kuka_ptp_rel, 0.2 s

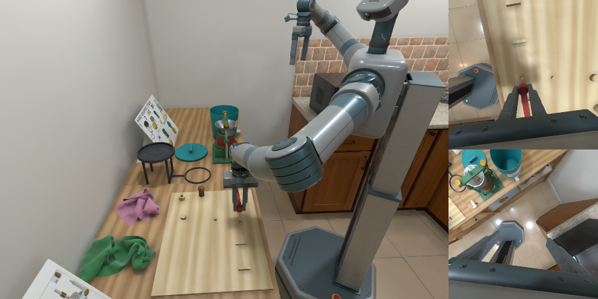R joints 120 56 -79 126 -54 107 -92, 395 -272 515, 0 0 -100, -19 -98 0, 128. L joints 70 80 -102 124 -112 66 -9, 392 445 68, 0 0 -100, 85 52 0, 25. Torso joints 853. Base. Camera 93 1114 771, 41 -76 -51, -88 -47 -1

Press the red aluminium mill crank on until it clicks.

L: PTP_REL {A1 2.90, A2 -3.37, A3 2.91, A4 1.69, A5 3.22, A6 5.33, A7 3.52}
L: GRIP(15.3)
